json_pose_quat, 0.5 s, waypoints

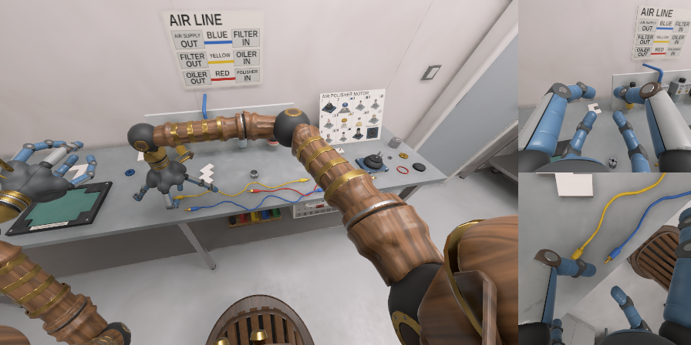R 568 237 100, 0 -1 -100, -100 2 0, 44, tips 0 -33 165, 146 0 157, 0 30 163, -146 0 157. L 633 502 310, 98 -17 -6, -8 -71 70, 53, tips 0 36 179, 36 0 179, 0 -36 179, -37 0 179. Base. Camera 115 -9 670, 68 -12 -73, -17 -99 0
{"right": {"position": [0.568, 0.237, 0.100], "rotation": [0.004, 0.698, -0.716, 0.002], "gripper": 0.044, "thumb": [0.000, -0.033, 0.165], "index": [0.146, 0.000, 0.157], "middle": [0.000, 0.030, 0.163], "ring": [-0.146, 0.000, 0.157]}, "left": {"position": [0.633, 0.502, 0.310], "rotation": [0.316, 0.694, 0.217, 0.609], "gripper": 0.053, "thumb": [0.000, 0.036, 0.179], "index": [0.036, 0.000, 0.179], "middle": [0.000, -0.036, 0.179], "ring": [-0.037, 0.000, 0.179]}, "base": [0.000, 0.000, 0.000]}

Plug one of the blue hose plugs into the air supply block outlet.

{"right": {"position": [0.566, 0.240, 0.071], "rotation": [0.000, 0.697, -0.717, -0.001], "gripper": 0.037, "thumb": [0.000, -0.030, 0.162], "middle": [0.000, 0.027, 0.163]}, "left": {"position": [0.633, 0.501, 0.310], "rotation": [0.315, 0.694, 0.217, 0.610], "thumb": [0.000, 0.037, 0.178], "index": [0.037, 0.000, 0.179], "middle": [0.000, -0.037, 0.178], "ring": [-0.037, 0.000, 0.178]}}
